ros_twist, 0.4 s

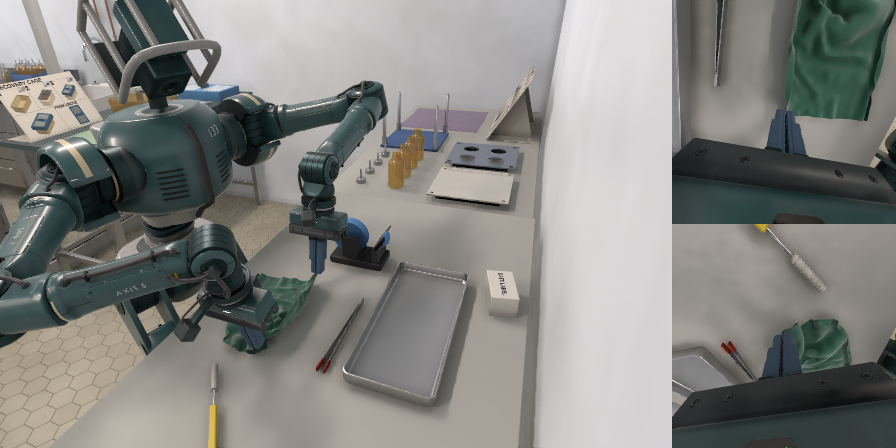R 466 -165 934, -7 24 -97, -96 -26 0, 2. L 407 61 931, 5 -18 -98, -96 -27 0, 2. Base. Camera 933 -485 1440, -57 67 -48, 77 63 -5

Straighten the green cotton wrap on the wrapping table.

right_twist: {linear: {x: -0.060, y: -0.020, z: 0.094}, angular: {x: 0.00, y: 0.00, z: 0.00}}
right_gripper: {position: 0.003}
left_twist: {linear: {x: -0.066, y: -0.021, z: 0.096}, angular: {x: 0.00, y: 0.00, z: 0.00}}
left_gripper: {position: 0.003}
cmd_vel: {linear: {x: 0.000, y: 0.000}, angular: {z: 0.000}}
